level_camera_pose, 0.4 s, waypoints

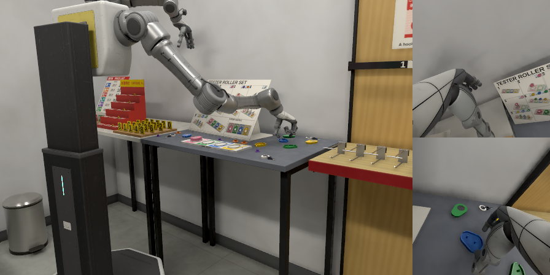R 375 319 1585, -4 98 17, 98 0 21, 30, tips 14 19 122, 16 82 124, 7 47 80, -11 43 71. L -112 -153 1960, 0 100 0, -51 0 -86, 104, tips 9 10 133, 25 -112 135, 7 -113 135, -11 -113 131. Base. Camera 1196, -1 19 98, 100 3 0
R594580646496598517598500521030t500500500i500500500m500500500r500500500 L472462740500600500449500414104t500500500i500500500m500500500r500500500 B500500500

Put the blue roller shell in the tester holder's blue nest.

R593583649496598517598500521030i500501500r500500499
